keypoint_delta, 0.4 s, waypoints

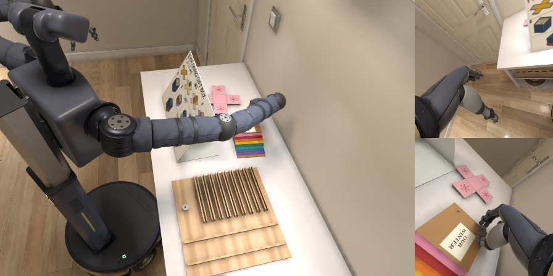R 278 945 902, 0 100 0, -32 0 95, 28, tips 16 25 125, 24 66 126, 7 69 125, -10 40 66, -22 39 59. L -501 720 1096, 0 100 0, -66 0 -75, 96, tips 15 12 123, 21 -106 124, 4 -106 125, -13 -107 122, -28 -104 102. Base. Camera 1002, 5 78 63, 100 -6 0

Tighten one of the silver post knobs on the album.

R500500500493500522507500479t500504500i500495499m500492500r500500500l500500500 L500500500 B500500500
